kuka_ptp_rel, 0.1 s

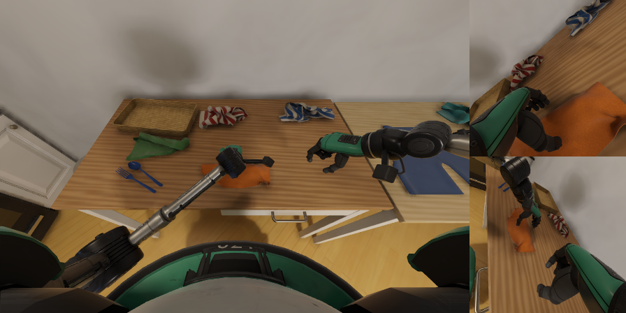R joints 24 101 -43 133 90 -29 -11, 352 -256 973, 3 2 -100, 71 71 3, 22, tips 15 21 124, 15 73 126, 6 43 74, -10 40 66, -21 39 59. L joints 17 13 -50 108 -11 -83 51, 422 -6 854, 4 0 -100, -100 0 -4, 69, tips 15 -5 125, 21 -89 125, 4 -89 125, -12 -90 122, -27 -92 108. Torso joints 329. Base. Head 0 52. Camera 95 0 1376, 58 0 -82, 0 -100 0

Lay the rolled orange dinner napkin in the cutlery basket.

R: GRIP(22.8)
L: PTP_REL {A1 -0.27, A2 0.14, A3 -0.08, A4 -0.27, A5 -0.18, A6 0.52, A7 0.20}
L: GRIP(70.7)
